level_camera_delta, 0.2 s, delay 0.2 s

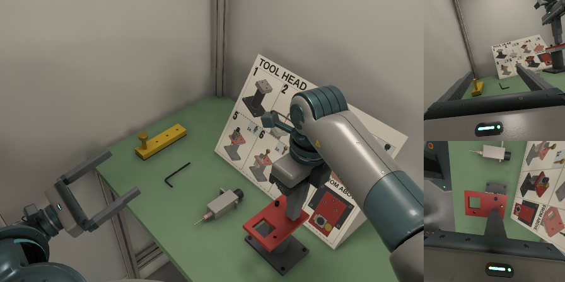R 164 634 465, -1 100 -1, 78 1 63, 0. L -220 689 619, 78 -23 58, 61 10 -79, 128. Base. Camera 788, 0 69 73, 100 0 0

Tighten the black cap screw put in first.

R500491499501458500517 L500501500500500500500 B500500500
